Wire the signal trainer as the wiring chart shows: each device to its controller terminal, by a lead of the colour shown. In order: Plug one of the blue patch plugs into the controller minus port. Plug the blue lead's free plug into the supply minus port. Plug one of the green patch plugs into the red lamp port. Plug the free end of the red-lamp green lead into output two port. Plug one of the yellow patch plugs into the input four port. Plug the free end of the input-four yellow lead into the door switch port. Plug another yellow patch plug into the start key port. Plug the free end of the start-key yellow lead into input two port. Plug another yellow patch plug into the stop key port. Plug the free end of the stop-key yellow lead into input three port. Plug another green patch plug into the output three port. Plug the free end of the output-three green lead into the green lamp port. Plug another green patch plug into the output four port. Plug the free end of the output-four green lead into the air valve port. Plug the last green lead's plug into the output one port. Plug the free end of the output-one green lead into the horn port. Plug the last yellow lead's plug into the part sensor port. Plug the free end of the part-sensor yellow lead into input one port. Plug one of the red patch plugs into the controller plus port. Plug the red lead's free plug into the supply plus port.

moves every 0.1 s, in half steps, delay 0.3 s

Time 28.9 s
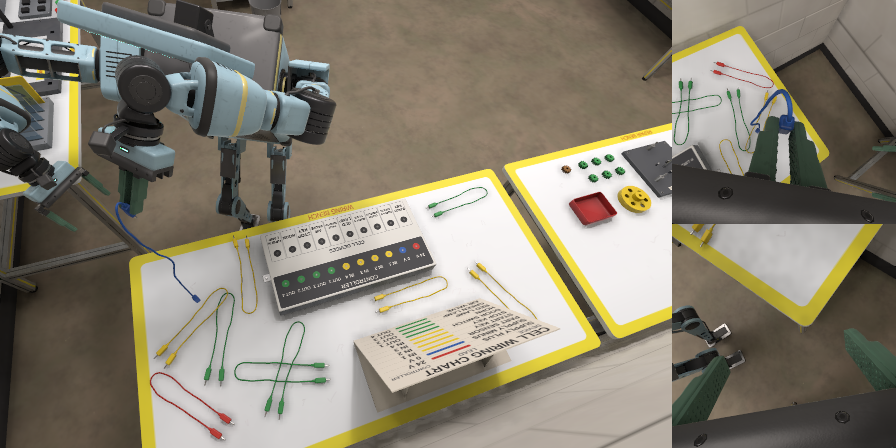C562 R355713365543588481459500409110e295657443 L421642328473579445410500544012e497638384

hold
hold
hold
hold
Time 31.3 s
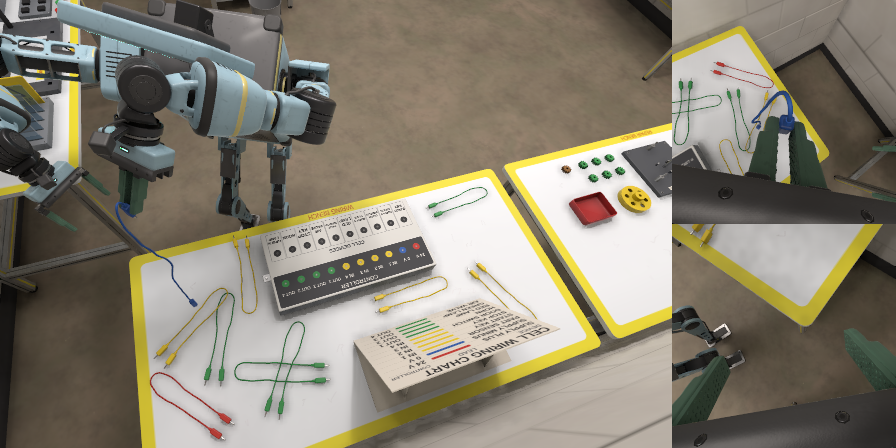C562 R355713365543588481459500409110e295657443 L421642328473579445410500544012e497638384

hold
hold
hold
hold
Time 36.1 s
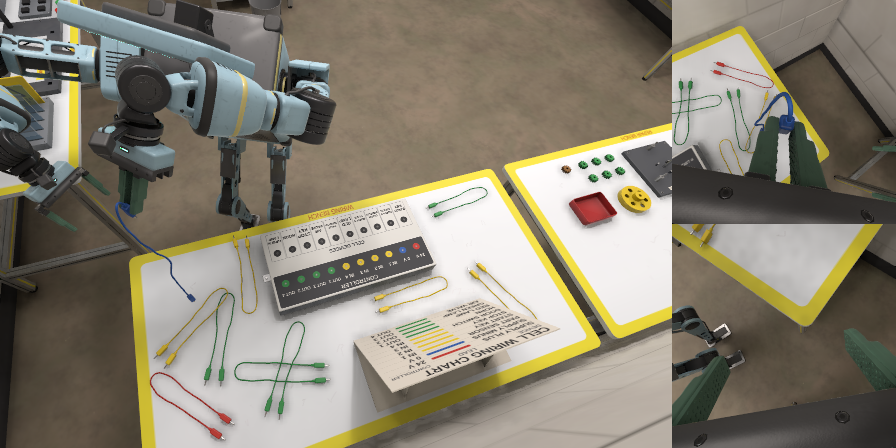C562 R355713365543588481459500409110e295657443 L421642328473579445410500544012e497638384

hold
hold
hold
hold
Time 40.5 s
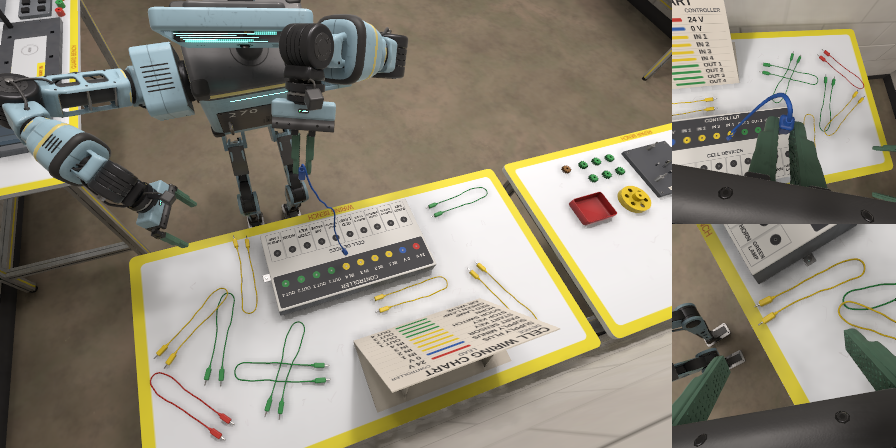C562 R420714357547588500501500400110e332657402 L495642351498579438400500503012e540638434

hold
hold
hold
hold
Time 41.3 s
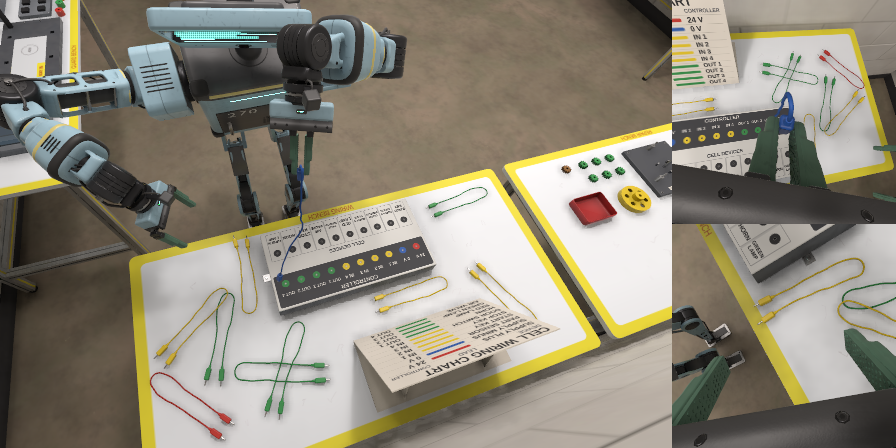C562 R420714357547588500501500400110e332657403 L495642351499579439400500503012e540637434

hold
hold
hold
hold
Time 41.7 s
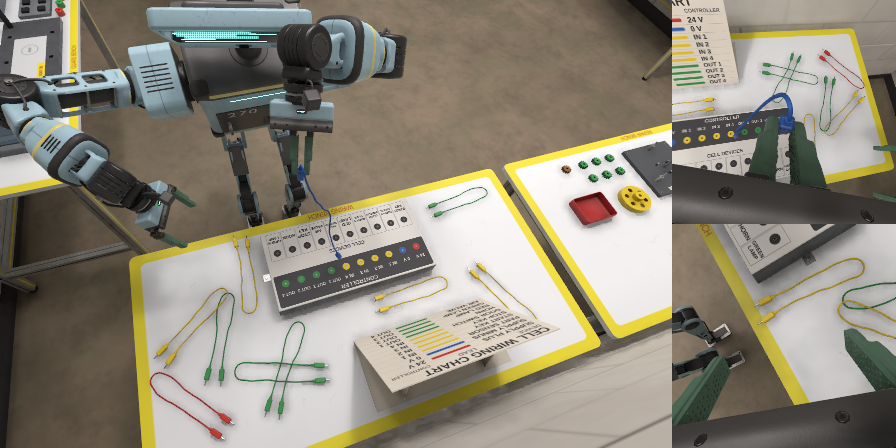C562 R420714357547588500501500400110e332657403 L495642351499579439400500503012e540637434

hold
hold
hold
hold
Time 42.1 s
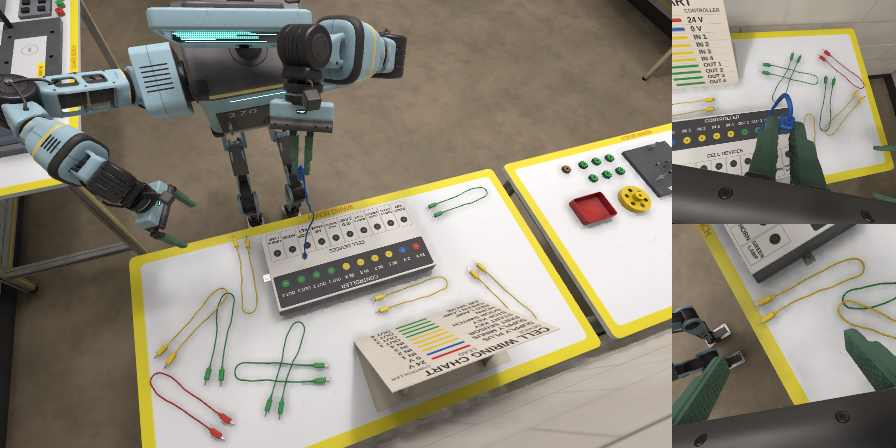C562 R420714357547588500501500400110e332657403 L495642351499579439400500503012e540637434

hold
hold
hold
hold
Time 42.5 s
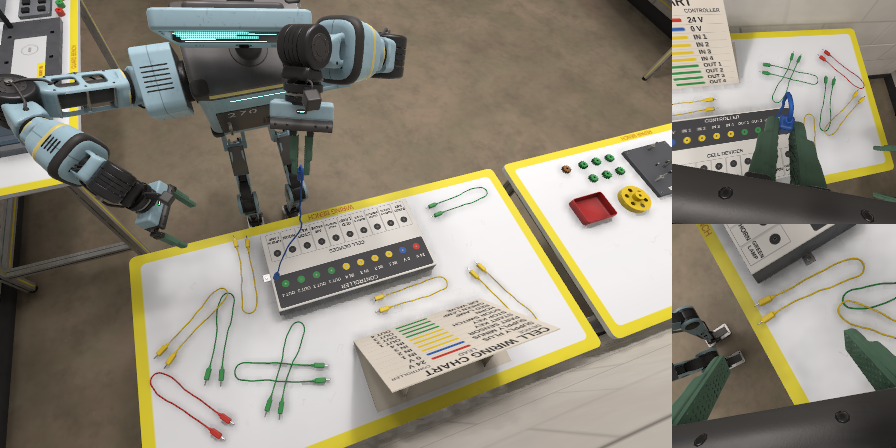C562 R420714357547588500501500400110e332657403 L495642351499579439400500503012e540637434

hold
hold
hold
hold
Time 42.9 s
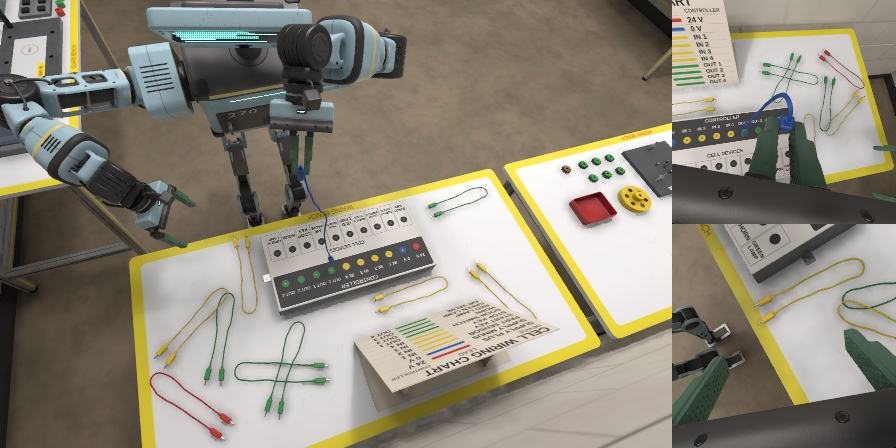C562 R420714357547588500501500400110e332657403 L495642351499579439400500503012e540637434

hold
hold
hold
hold
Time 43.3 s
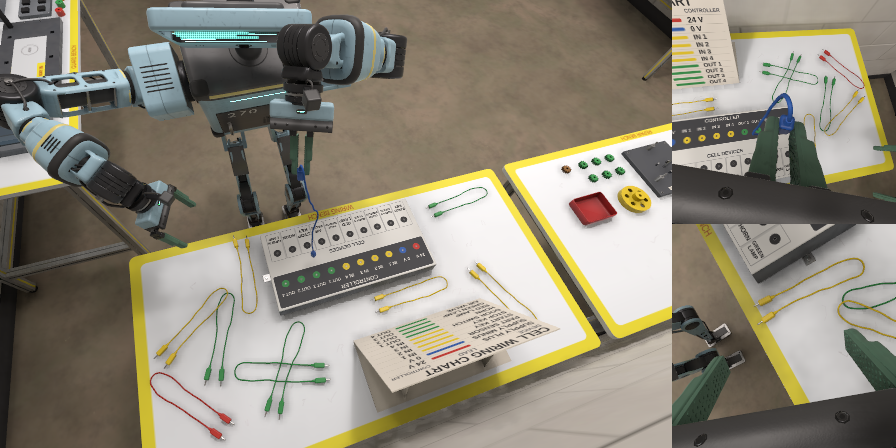C562 R420714357547588500501500400110e332657403 L495642351499579439400500503012e540637434

hold
hold
hold
hold
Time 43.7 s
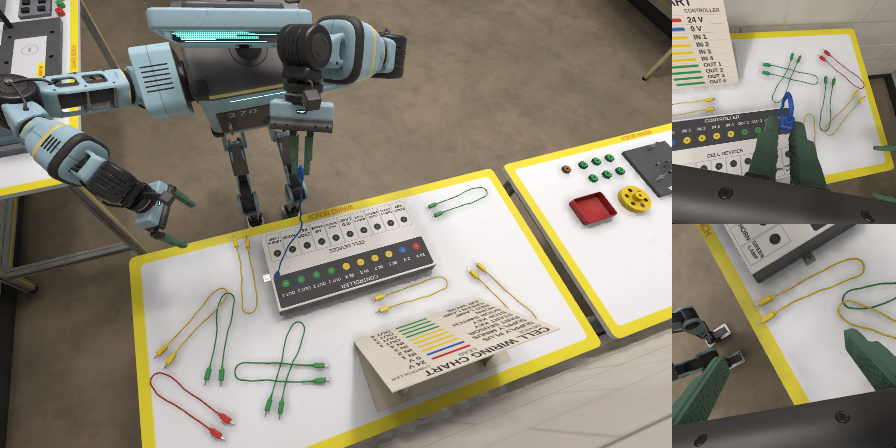C562 R420714357547588500501500400110e332657403 L495642351499579439400500503012e540637434

hold
hold
hold
hold
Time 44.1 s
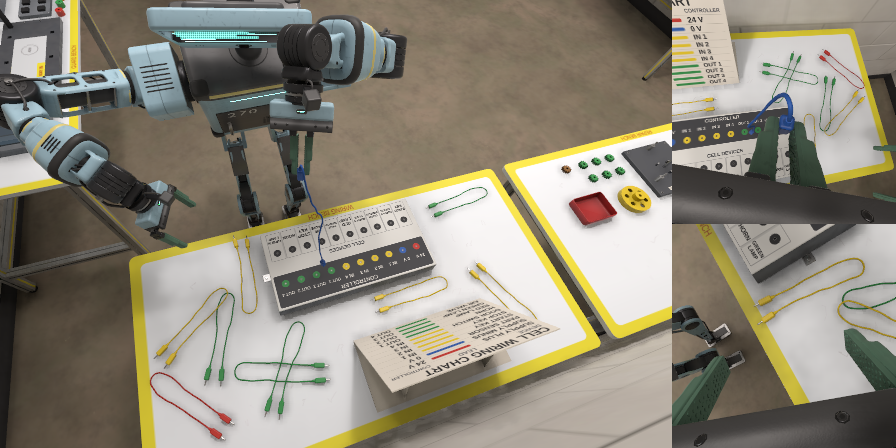C562 R420714357547588500501500400110e332657403 L495642351499579439400500503012e540637434

hold
hold
hold
hold
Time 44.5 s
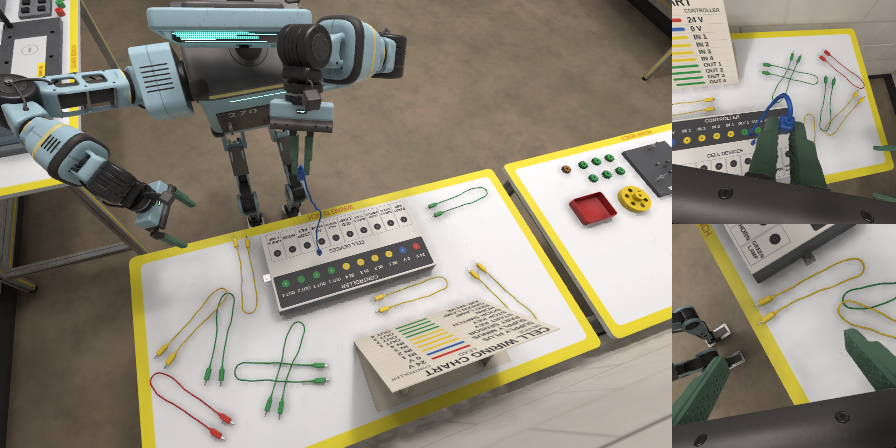C562 R420714357547588500501500400110e332657403 L495642351499579439400500503012e540637434

hold
hold
hold
hold
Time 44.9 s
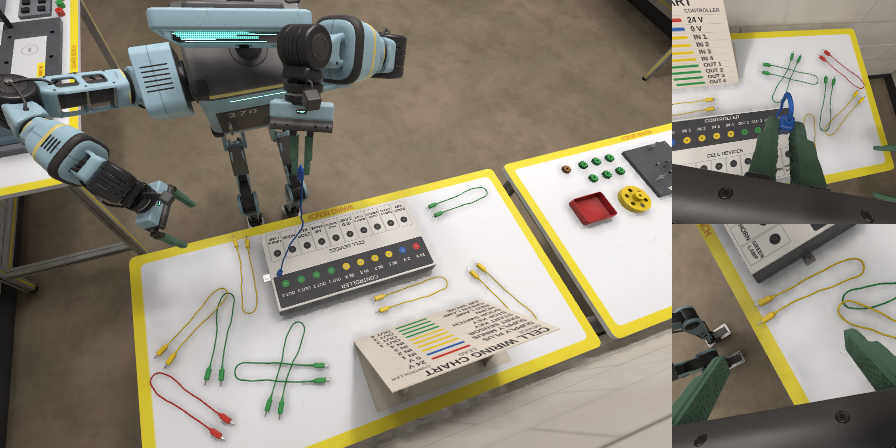C562 R420714357547588500501500400110e332657403 L495642351499579439400500503012e540637434

hold
hold
hold
hold
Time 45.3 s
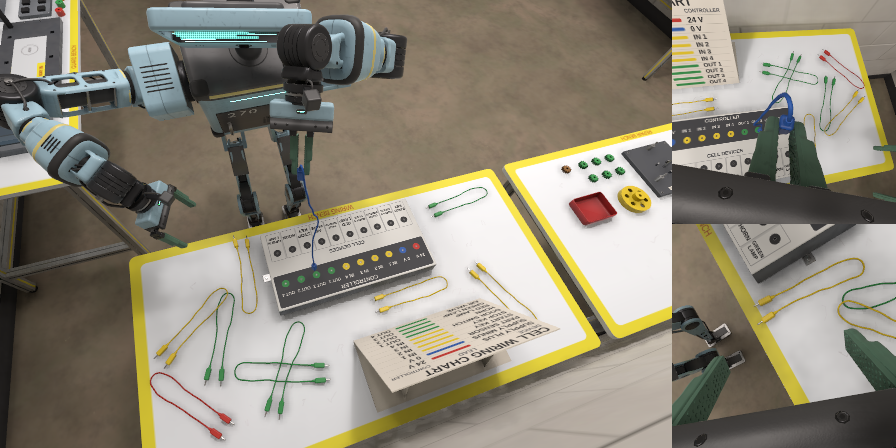C562 R420714357547588500501500400110e332657403 L495642351499579439400500503012e540637434

hold
hold
hold
hold
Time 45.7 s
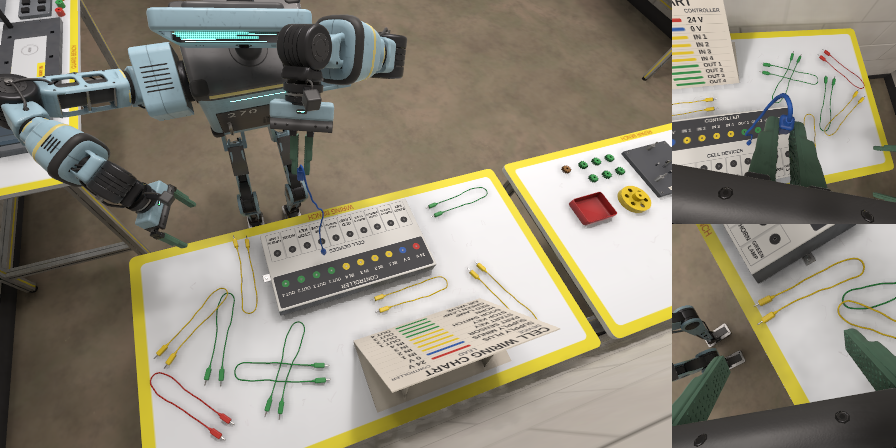C562 R420714357547588500501500400110e332657403 L495642351499579439400500503012e540637434

hold
hold
hold
hold
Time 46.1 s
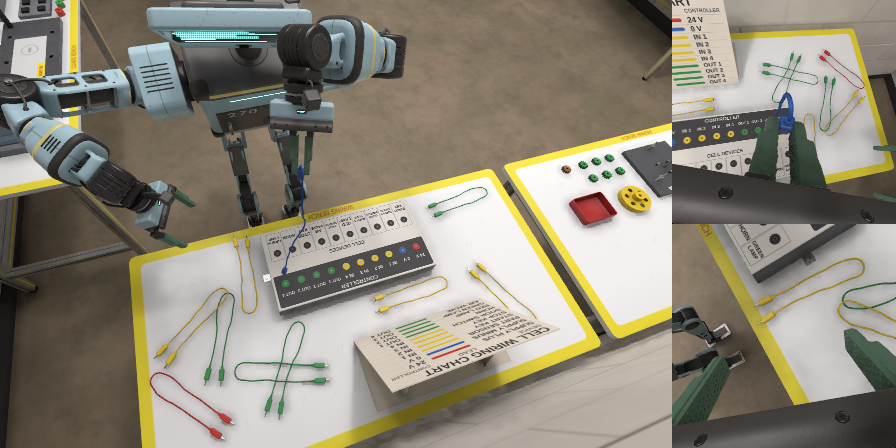C562 R420714357547588500501500400110e332657403 L495642351499579439400500503012e540637434

hold
hold
hold
hold
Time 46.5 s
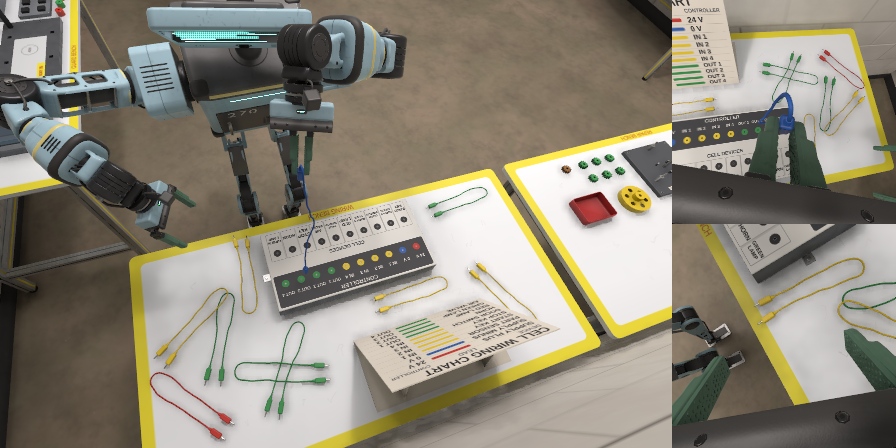C562 R420714357547588500501500400110e332657403 L495642351499579439400500503012e540637434

hold
hold
hold
hold
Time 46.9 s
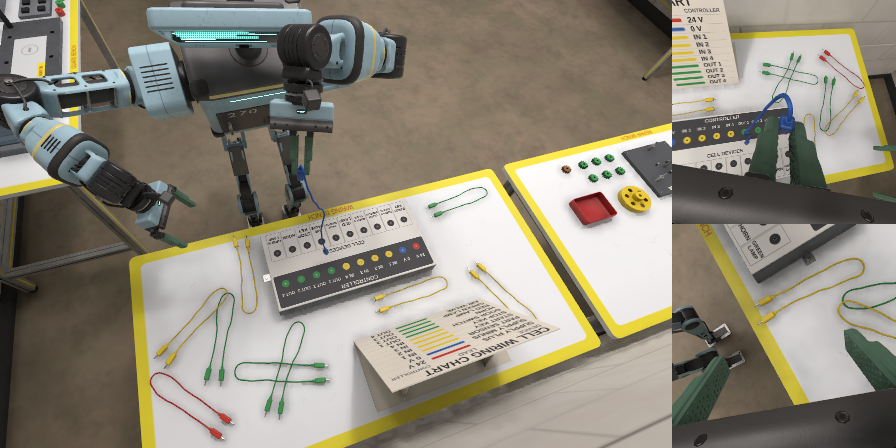C562 R420714357547588500501500400110e332657403 L495642351499579439400500503012e540637434

hold
hold
hold
hold
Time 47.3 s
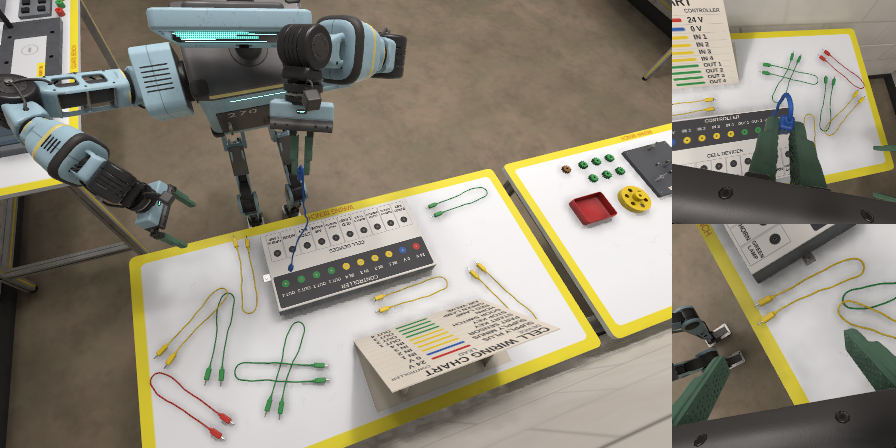C562 R420714357547588500501500400110e332657403 L495642351499579439400500503012e540637434

hold
hold
hold
hold
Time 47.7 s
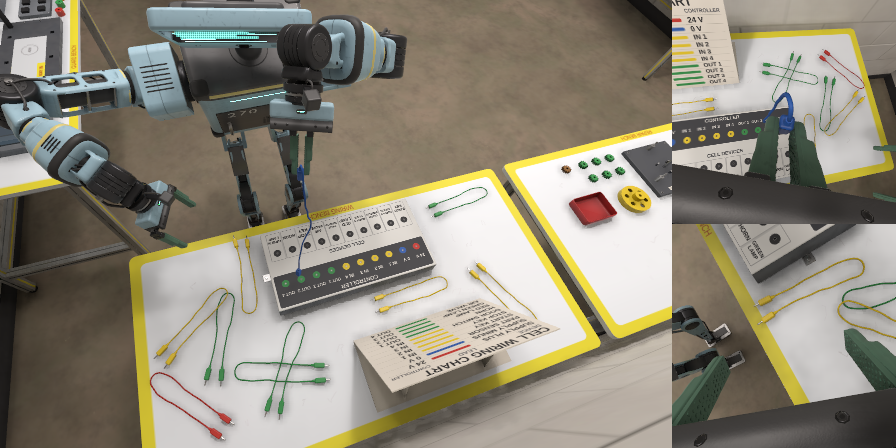C562 R420714357547588500501500400110e332657403 L495642351499579439400500503012e540637434

hold
hold
hold
hold
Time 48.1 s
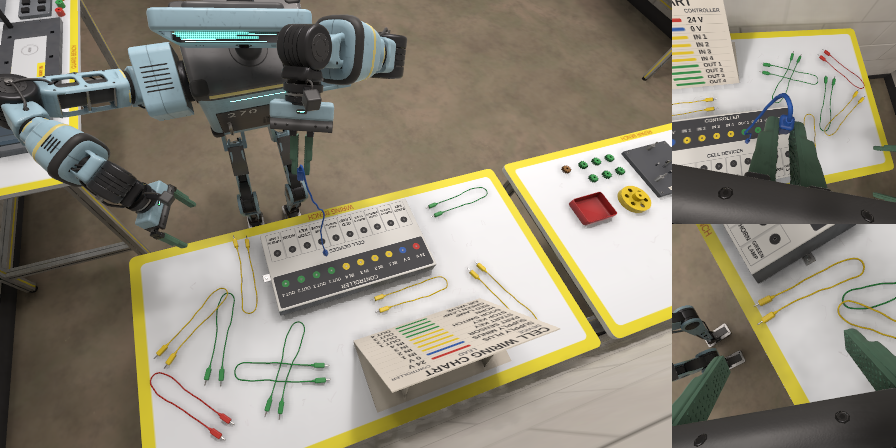C562 R420714357547588500501500400110e332657403 L495642351499579439400500503012e540637434

hold
hold
hold
hold
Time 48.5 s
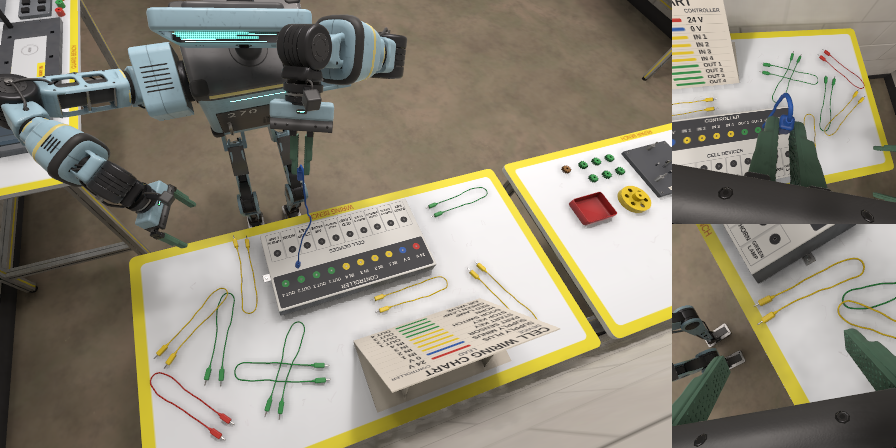C562 R420714357547588500501500400110e332657403 L495642351499579439400500503012e540637434

hold
hold
hold
hold
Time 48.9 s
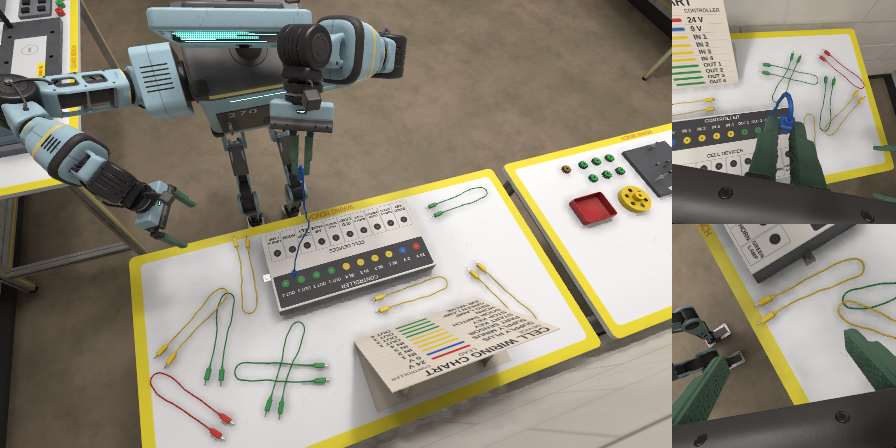C562 R420714357547588500501500400110e332657403 L495642351499579439400500503012e540637434

hold
hold
hold
hold
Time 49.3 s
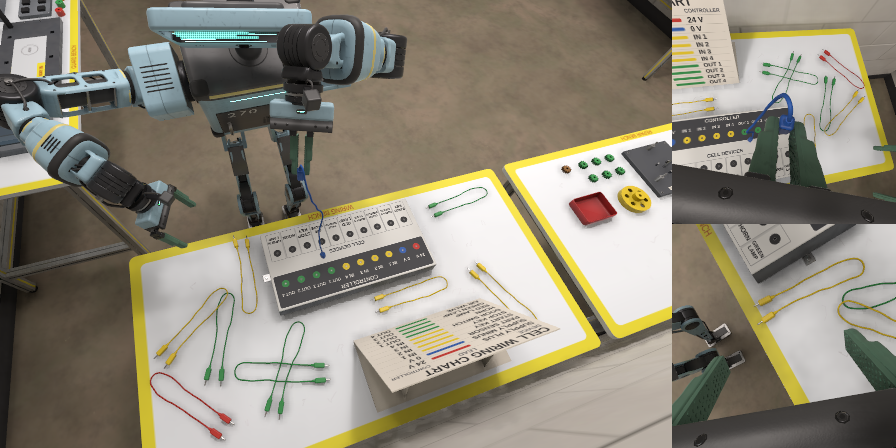C562 R420714357547588500501500400110e332657403 L495642351499579439400500503012e540637434

hold
hold
hold
hold
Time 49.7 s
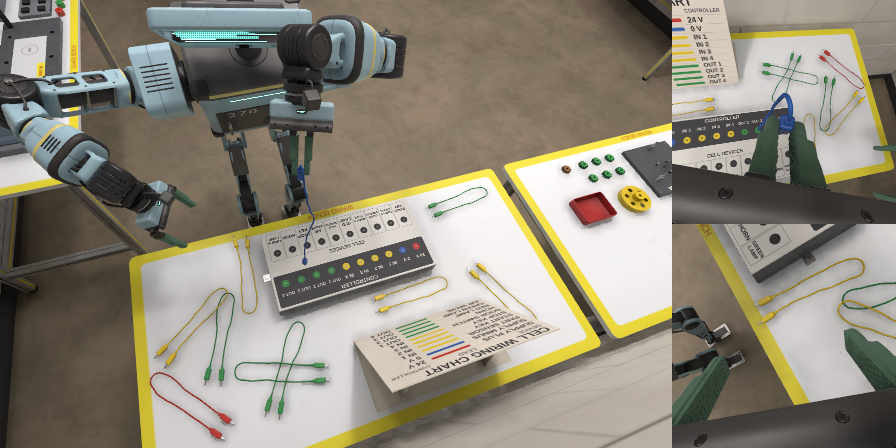C562 R420714357547588500501500400110e332657403 L495642351499579439400500503012e540637434

hold
hold
hold
hold
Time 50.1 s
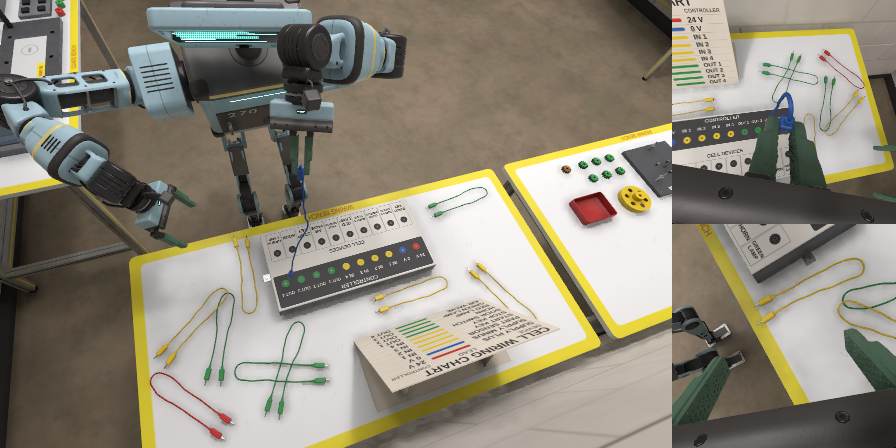C562 R420714357547588500501500400110e332657403 L495642351499579439400500503012e540637434

hold
L510508503
L522518505500498500500
L534528507500496500500
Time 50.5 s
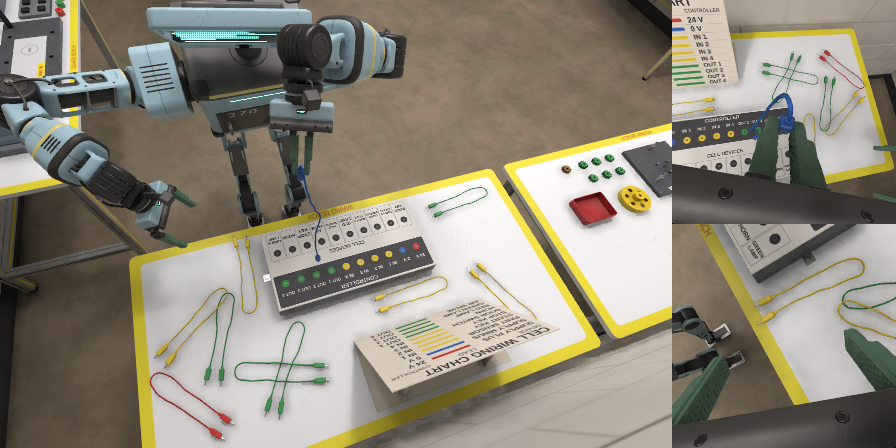C562 R420714357547588500501500400110e332657403 L495642351499579439400500503012e540637434

L539532510500496500500
L544536512498494499500
L550542516498494499500
L556546516500494500500
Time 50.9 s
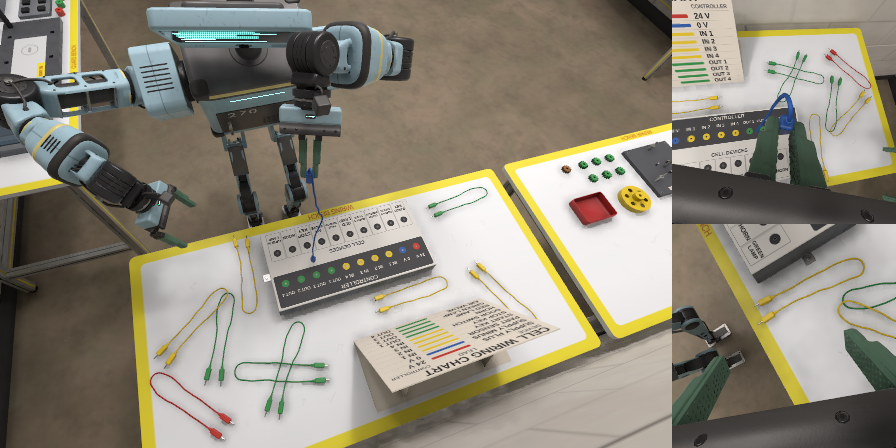C562 R420714357547588500501500400110e332657403 L500646352500579438400500501012e545639435

L560548517499494502500
L562552516500494500500
L562552516498492499500
L560552515500492500500
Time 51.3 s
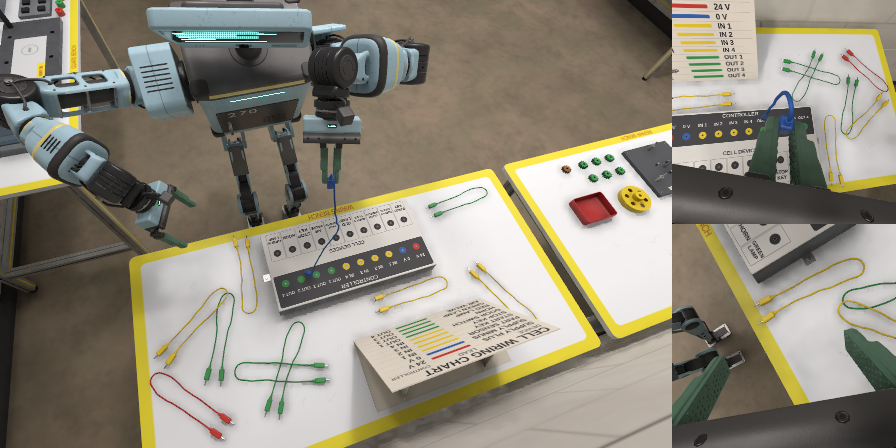C562 R420714357547588500501500400110e332657403 L511655355503578437400500496012e557645439

L560550515500494500500
L560552515500494500500
L560554515498492499500
L559556513498492499500e536530537
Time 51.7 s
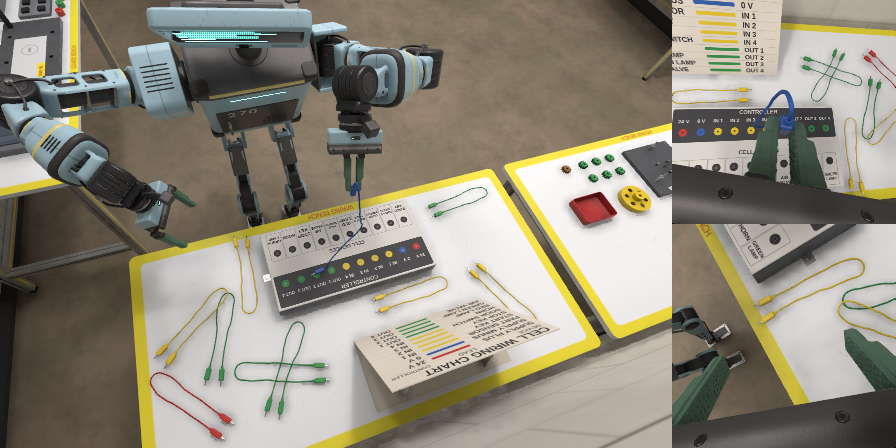C562 R419714357547588500501500400110e332657403 L526668359506577437400500491012e571654447

L556556509500492500500
L554558507500492500500
L553560504500492500500
L551562504500494500500
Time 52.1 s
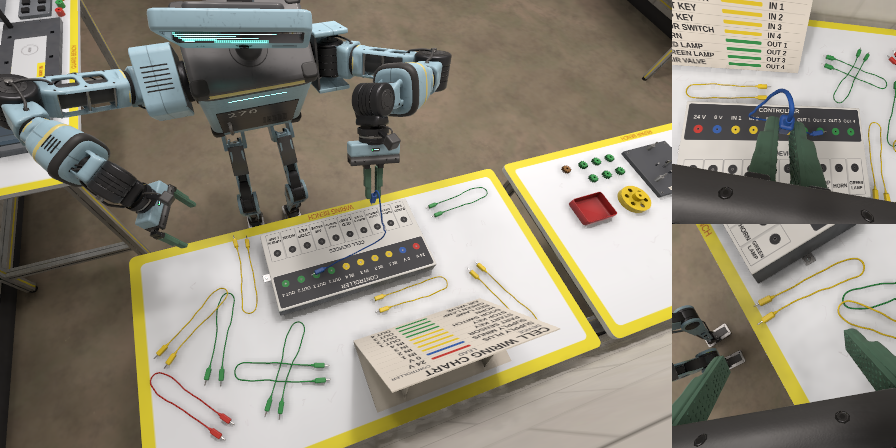C562 R420714357547588500501500400110e332657403 L538679361510577437401500486012e577660453

L550564501500494500500
L551564499500492500500
L549564499500492500500
L547564498498492499500e513524519
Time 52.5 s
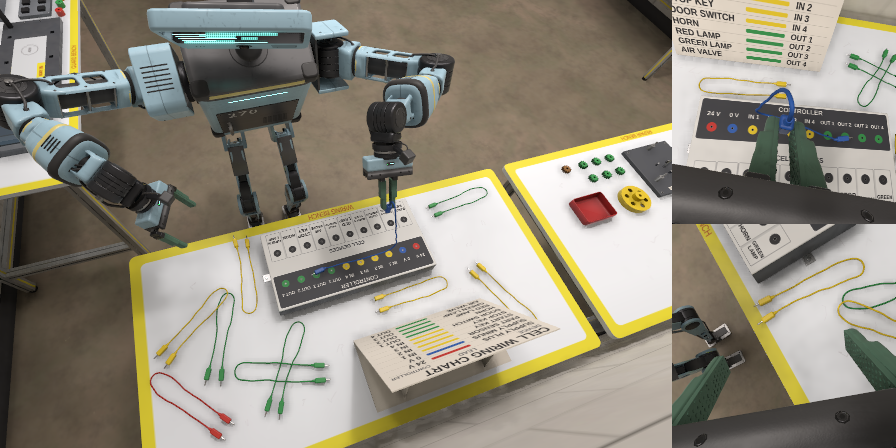C562 R420713357547588500501500400110e332657403 L549692362513577437402500480012e583667459

L547566498498492499500
L547566498500492500500
L544572499502492501500
L538568500500494500500
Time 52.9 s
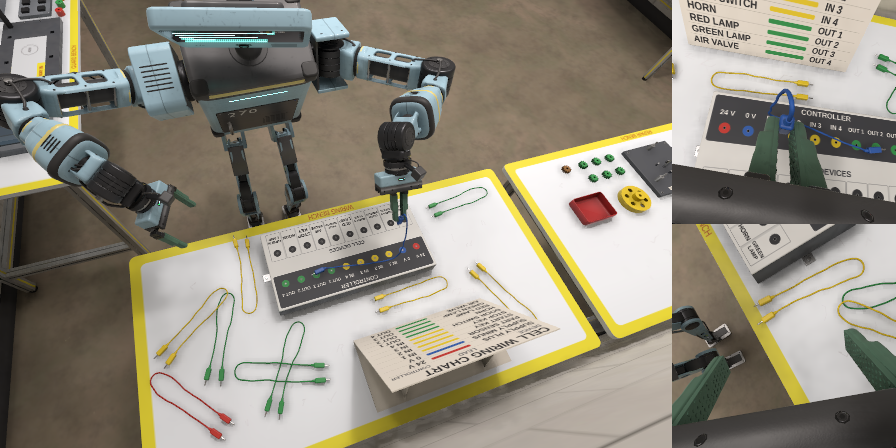C562 R420713357547588500501500400110e332656403 L561708362517576438403500474012e587675464

L532570500500496500500
L521570498
L511568497498498499500
L507562498
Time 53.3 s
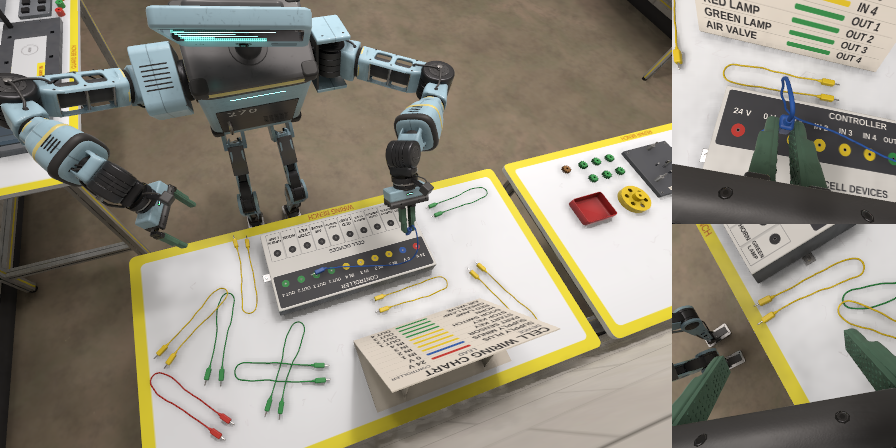C562 R420714357547588500501500400110e332657403 L569724361520577439405500469012e588682466

L504552499
L503542499e499508496
L503534499
L502522501
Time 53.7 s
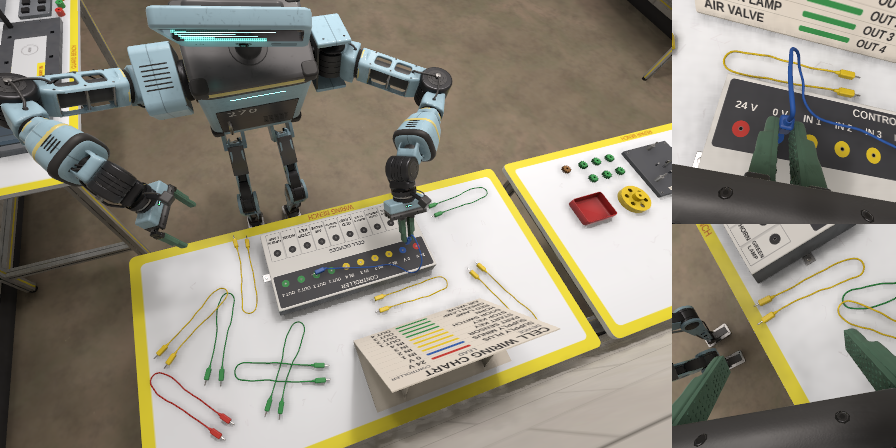C562 R420714357547588500501500400110e332657403 L571737361521576439405500468012e588688466

L500514500
hold
hold
hold
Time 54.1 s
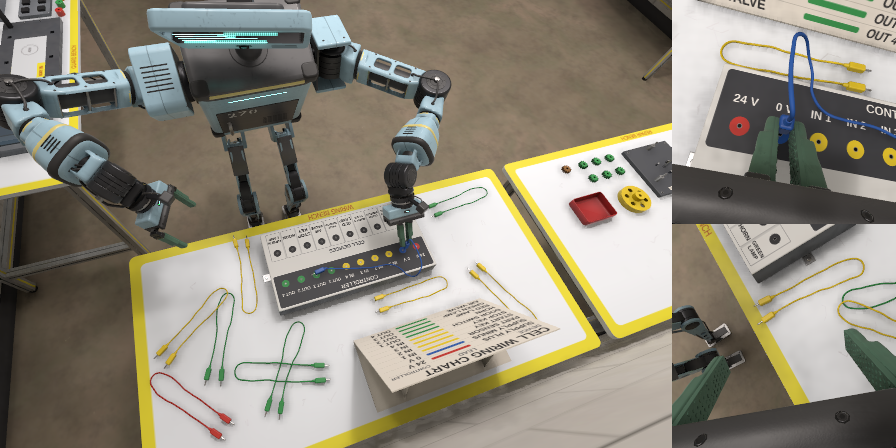C562 R420713357547588500501500400110e332657403 L572742361520576439405500468012e588688466

hold
L497504501
L494506504
L495506503
L499504502
L500506500
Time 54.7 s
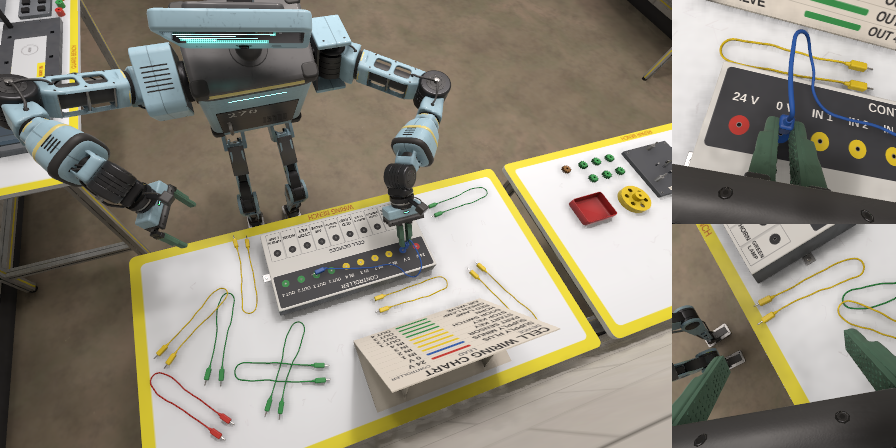C562 R420714357547588500501500400110e332657403 L572743361520576439405500468012e588689465

L500506500
L500504500
L500504500
L500504500
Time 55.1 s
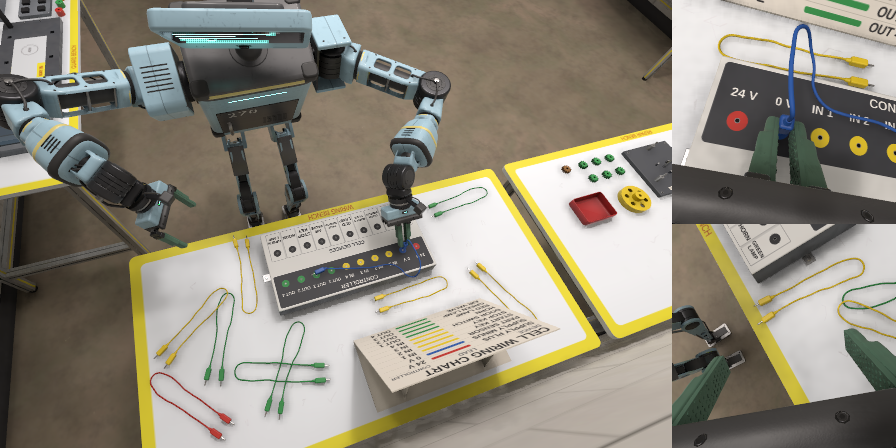C562 R420714357547588500501500400110e332657403 L571744361520576439405500469012e588690466

L500506500
hold
hold
hold
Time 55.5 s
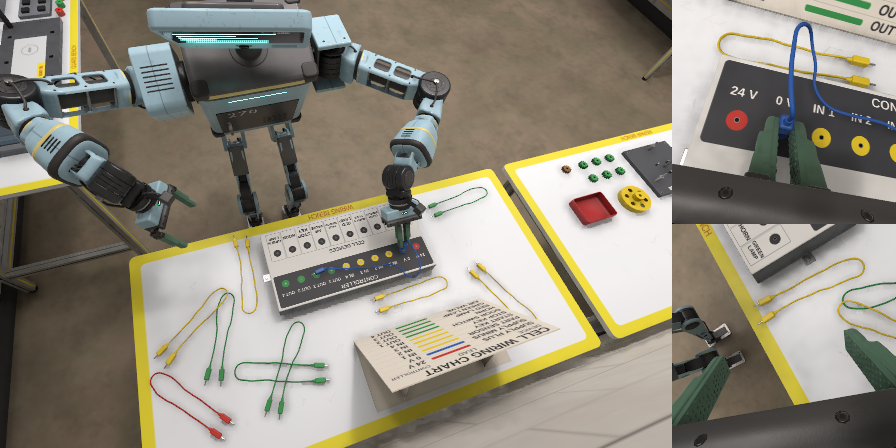C562 R420714357547588500501500400110e332657403 L571745361521576439405500468012e588690466

L500502500
hold
L501502498
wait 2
L500502500
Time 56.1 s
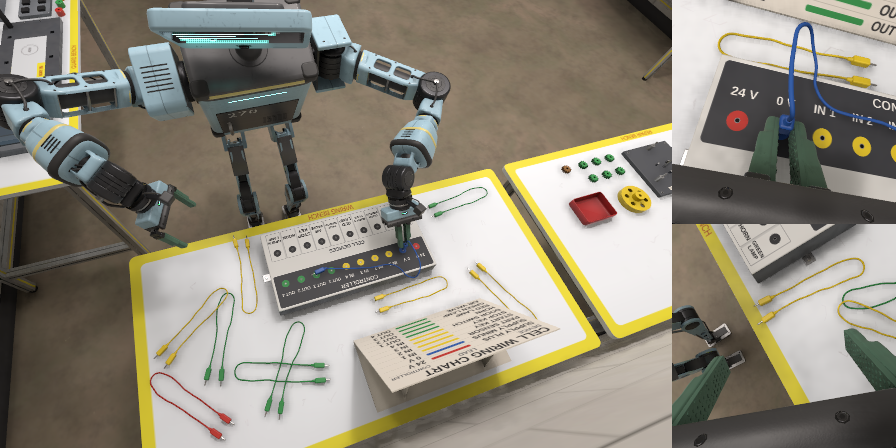C562 R420714357547588500501500400110e332657403 L571746361521576439405500468012e588690465

L500504500
hold
hold
L500506500
L500510500
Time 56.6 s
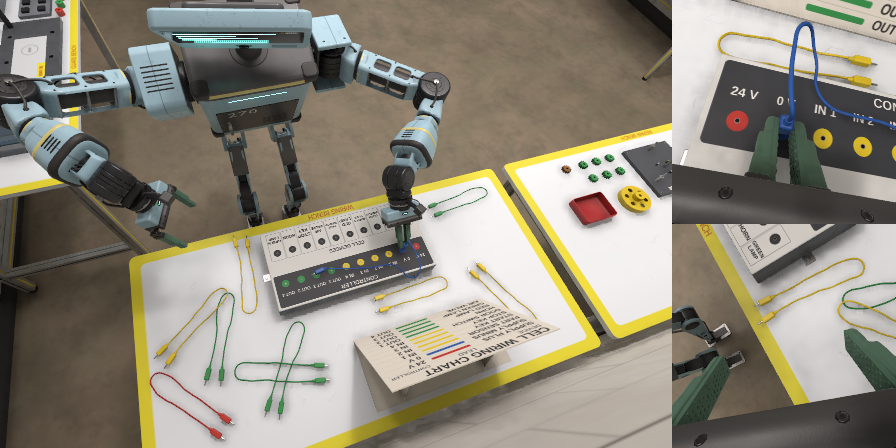C562 R420713357547588500501500400110e332657403 L571746361521576439405500468012e588690465

L501512498
L501512498
L501512498
L501514498
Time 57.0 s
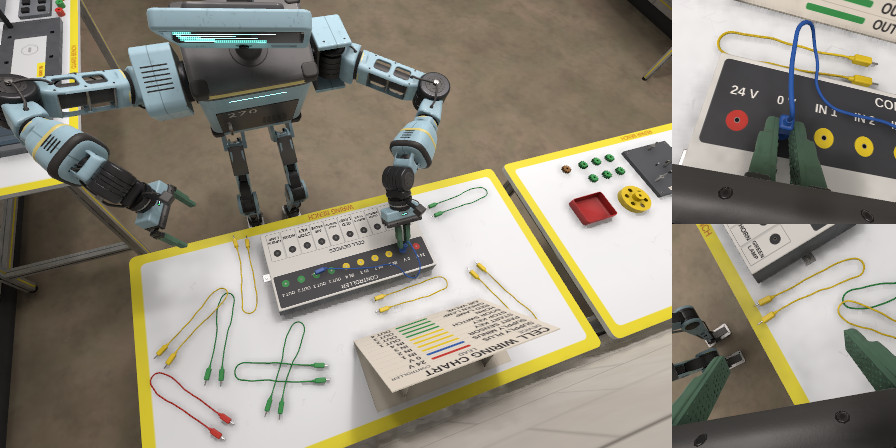C562 R419713357547588500501500400110e332657403 L571747361521576438405500468012e588691465

L500516500
L500516500
hold
hold
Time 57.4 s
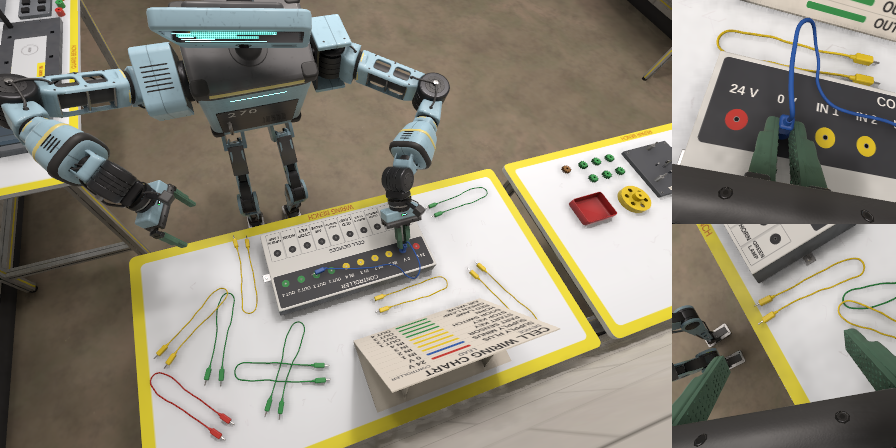C562 R419713357547588500501500400110e332657403 L571747361521576438405500468012e588691465

hold
L501512498
hold
L501514498
L500516500
hold
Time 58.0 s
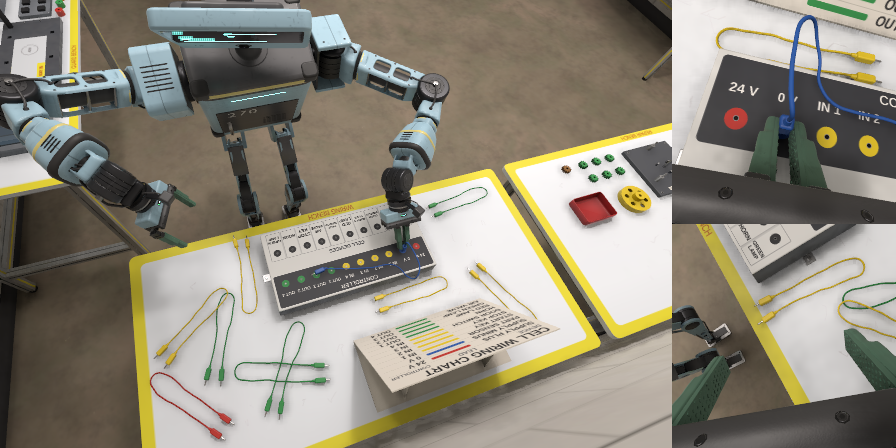C562 R419713357547588500501500400110e332657403 L571748361521576438405500469012e588692465

hold
L501518498
L501520498
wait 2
L501512498
L501504498504500501516
L501502498
hold
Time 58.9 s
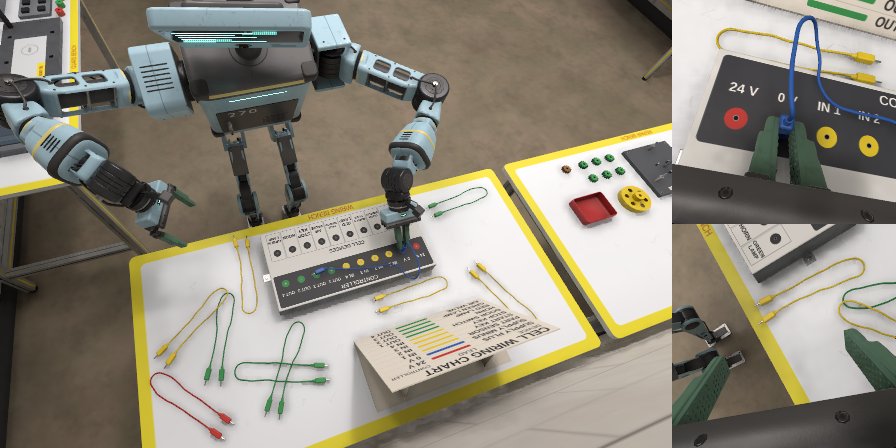C562 R419713357547588500501500400110e332657403 L571749361521575438405500468012e588692465

L500498500
hold
hold
hold
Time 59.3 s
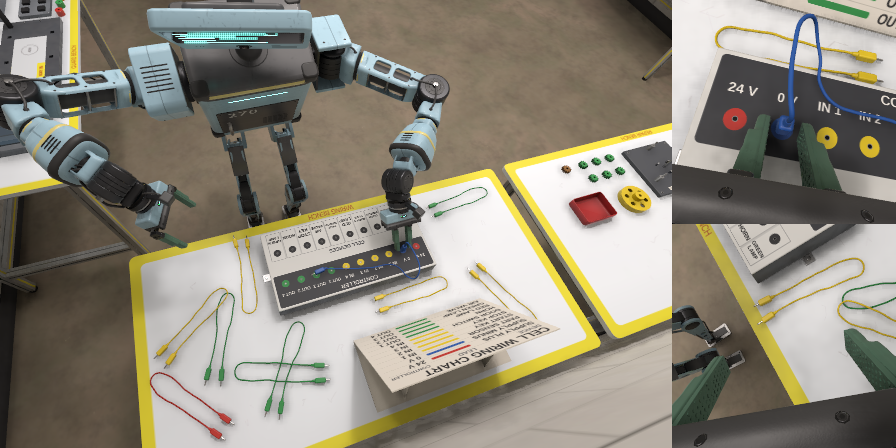C562 R420714357547588500501500400110e332657403 L571749361521577439405500469028e588692465

L498492506
L496482511
L495472517
L491464520
L487458521504496506500
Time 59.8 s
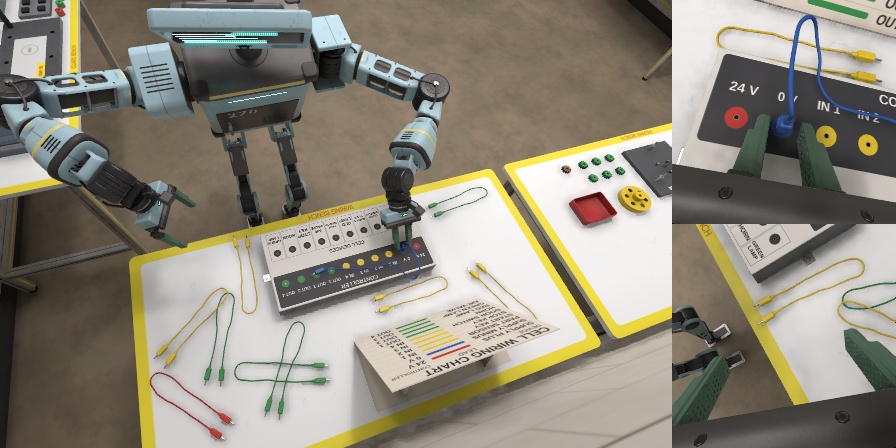C562 R420714357547588500501500400110e332657403 L571748362521577439405500468028e588691465

L482458517507492511500
L477464507512488516500
L471470499514484521500
L470474495515482524500
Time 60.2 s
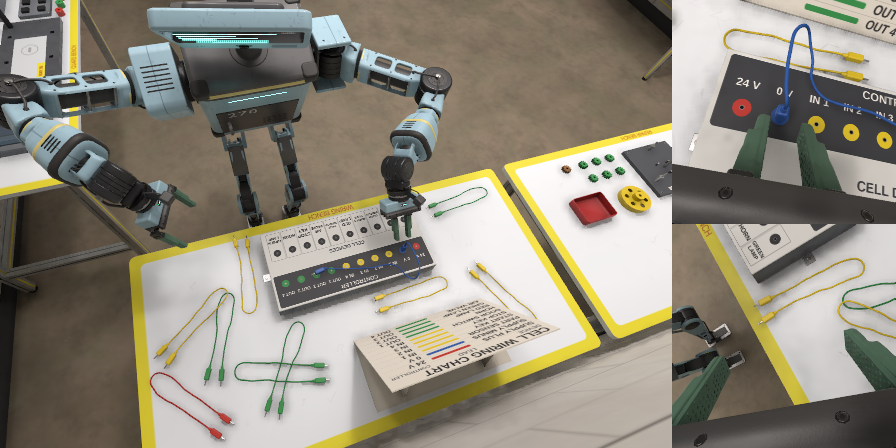C562 R420713357547588500501500400110e332657403 L568738366519579441406498466028e589687469

L470476495515482524500
L471480493517482524500
L471480493517482524500e484482465
L470478490515482524500
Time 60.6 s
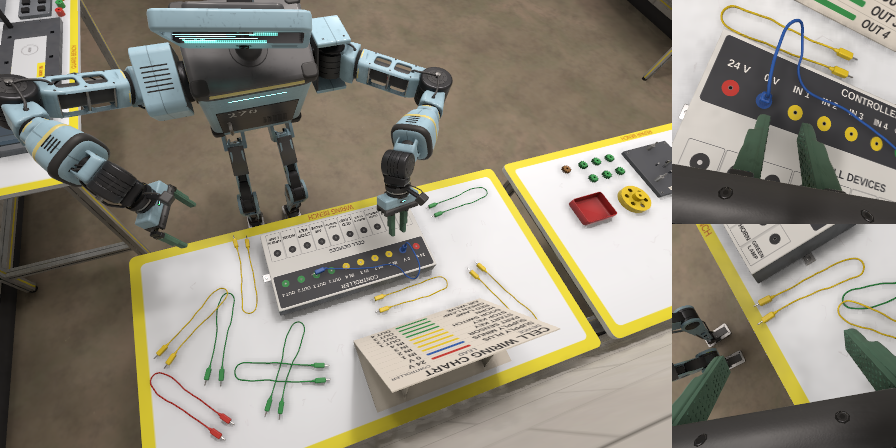C562 R420714357547588500501500400110e332657403 L563733366513586451412488455028e588685464

L470478490515482524500
L469482492515482524500
L471484491515482524500
L470486488515482526500
